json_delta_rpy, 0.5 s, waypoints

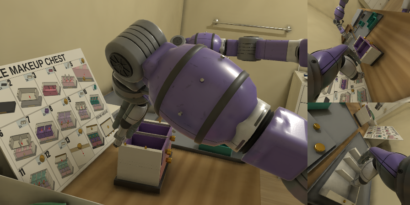R 670 -318 66, 41 -1 -91, 2 100 0, 69, tips 15 7 125, 21 90 126, 4 92 125, -12 94 121. L 541 341 167, 34 -1 -94, 0 100 0, 30, tips 15 -24 125, 21 -69 125, 4 -69 125, -13 -70 122. Base. Camera 348 860 426, 24 -92 -32, -95 -28 9

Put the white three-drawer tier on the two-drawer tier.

{"right": {"position": {"x": -1.3, "y": -0.1, "z": -34.4}, "grip": 0.81, "thumb": {"thumb_x": 0.1, "thumb_y": -6.9, "thumb_z": -1.1}, "index": {"index_x": 0.0, "index_y": 3.5, "index_z": -1.1}, "middle": {"middle_x": 0.0, "middle_y": 1.3, "middle_z": 0.0}, "ring": {"ring_x": -0.1, "ring_y": 0.1, "ring_z": 0.0}}, "left": {"grip": 0.32, "thumb": {"thumb_x": -0.3, "thumb_y": -0.2, "thumb_z": 0.1}, "index": {"index_x": 0.0, "index_y": -0.1, "index_z": 0.0}, "middle": {"middle_x": 0.0, "middle_y": -0.1, "middle_z": 0.0}, "ring": {"ring_x": 0.0, "ring_y": -0.1, "ring_z": 0.0}}, "base": {"forward": 0.0, "left": -0.2, "turn_left": 0.0}}
